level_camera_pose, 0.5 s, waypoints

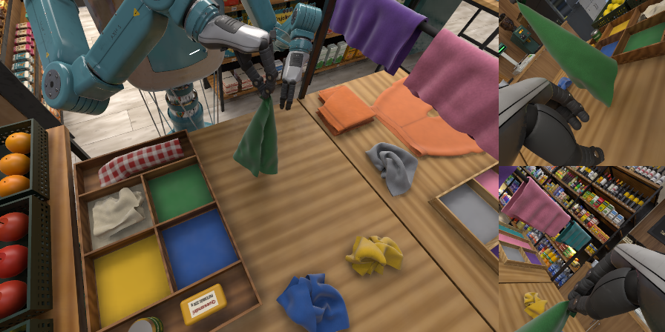R 43 276 349, 43 87 -25, 75 -50 -43, 0, tips 14 42 125, 20 50 126, 4 49 126. L 129 476 543, -3 98 -17, 17 17 97, 38, tips 15 -20 125, 21 -73 125, 4 -73 126. Base. Camera 1379, 3 85 53, 100 -4 0
R511569337543587475575450457000t500500500i500500500m500500500 L532619386497598483517517597038t500500500i500500500m500500500 B500500500

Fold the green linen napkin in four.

R515570335545586477577450460000t503520492i500487494m501493496 Lm500500499
